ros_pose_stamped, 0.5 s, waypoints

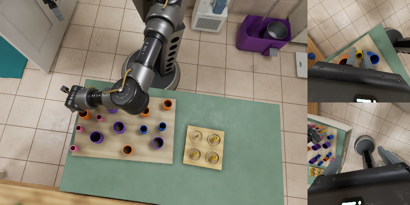R 453 60 427, 0 0 -100, 0 -100 0, 110. L 547 334 91, 9 -38 -92, -97 -23 0, 18. Camera 363 748 1101, -14 -25 -96, -91 41 3
right_pose: {position: {x: 0.4534, y: 0.0596, z: 0.4273}, orientation: {x: 1.000, y: 0.000, z: -0.001, w: 0.000}}
right_gripper: {position: 0.1100}
left_pose: {position: {x: 0.5473, y: 0.3337, z: 0.0915}, orientation: {x: 0.770, y: -0.606, z: 0.157, w: 0.123}}
left_gripper: {position: 0.0182}

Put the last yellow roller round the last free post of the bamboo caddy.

right_pose: {position: {x: 0.4531, y: 0.0588, z: 0.4271}, orientation: {x: 1.000, y: -0.007, z: 0.000, w: 0.000}}
left_pose: {position: {x: 0.4828, y: 0.3843, z: 0.1415}, orientation: {x: 0.838, y: -0.507, z: 0.171, w: 0.106}}
left_gripper: {position: 0.0099}
